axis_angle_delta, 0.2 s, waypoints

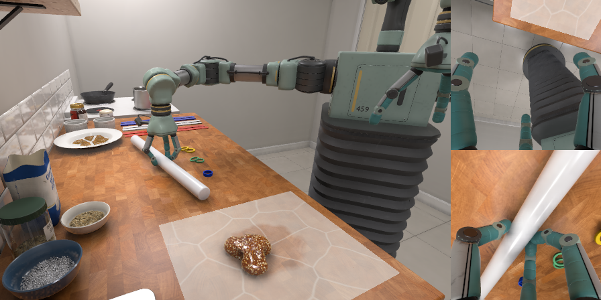R 353 -618 23, 0 0 -100, -86 51 0, 25, tips 0 -32 147, 5 13 140, -6 13 140. L 445 11 244, 0 0 -100, 0 -100 0, 142, tips 0 82 147, 71 -41 147, -71 -41 147. Camera 986 -176 361, -87 -32 -37, -35 94 2

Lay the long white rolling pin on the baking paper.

right position: 0.0 0.0 1.2; rotation: -0.54 -0.84 -0.09 0.1; gripper: 1.0; thumb: 0.0 3.7 -1.9; index: -1.8 -2.0 -1.7; middle: 1.8 -2.0 -1.7
left position: 0.0 0.0 0.0; rotation: -0.78 -0.61 -0.09 0.1
